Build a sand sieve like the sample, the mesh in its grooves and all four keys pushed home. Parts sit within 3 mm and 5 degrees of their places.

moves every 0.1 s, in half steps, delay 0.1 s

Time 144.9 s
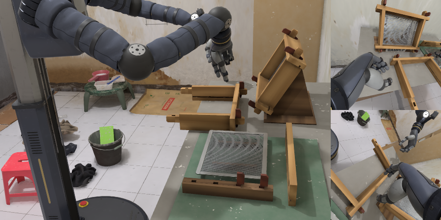C524 R537608550522597490487513598063t515508625i523586625m506587625r490540566l479540559e474571483 L539618625477566429403484516024t515472624i521433625m504433625r487433622l472431609e455568696

R468506455489476503500t500503500i500496500m500495500r500500501e489486471 L473516503493494512500
R471504454489478503500t500502500m500498500r500500501 L472516505493494512500
R472504452488478505500t500501500i500497500m500497500 L473514508493494512500
R472506452488476505500t500502500i500498500 L473514508493494512500
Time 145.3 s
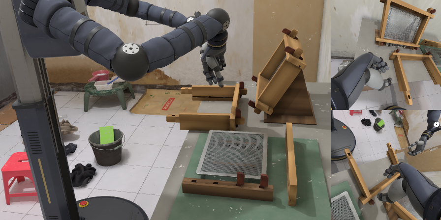C524 R530610539522596485468522592053t516513625i523581625m506582625r490540566l479539559e470569475 L532621626474559424404474513024t515472624i521433625m504433625r487433622l472431609e451568699

R473508451488476505500t500509499i500495500m500494499r500500498l500501498 L473516508493494512500
R472510452488476505500t499504500i500495500m500495500r500500501l500501500 L472516505493494512500
R471510457488476505500t499504500i500495500m500495500r500500501l500500501 L473518503495494513500
R471512457490478506500t500503500i500498500m500499500r500500501l500500501 L476518507495494513500
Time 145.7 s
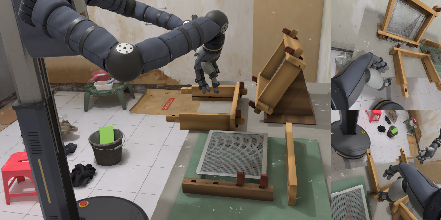C524 R525612529523596481453528584043t515519625i523576625m506576625r490540566l478539559e468567472 L527624627473554420406467510024t515472624i521433625m504433625r487433622l472431609e448568701

R470510456491478504500t501510498i500495499m500496499r500500498l501500498 L477518508493494512500
R468508455489476503500t500504500i500495500m500495500r499500500l501500500 L478516506493494512500
R468508455488476505500t500502500 L477516505493494512500
R472508455487478502500t499500501i500497501m500496501r500500501l500500501 L476516507493494512500
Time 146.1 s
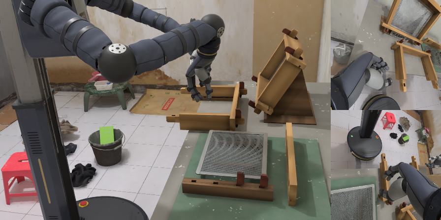C524 R518614519524595478438532572031t515525624i523571625m506571625r490540565l479539559e464566467 L522628628472547416409459507024t515472624i521433625m504433625r487433622l472431609e445569702

R477512462490480494500t500503500i500498500m500499500 L474518506495494513500
R483516472491480488500t501510498i500495499m500496499r500500497l500500498 L474518506495494513500
R484518475493480484500t500502499i500497499m500498499r500500499l501500500 L473518508493494512500
R486516476494482483500t500499500i500499500m500498500r500500501l500500501 L475516509493492512500
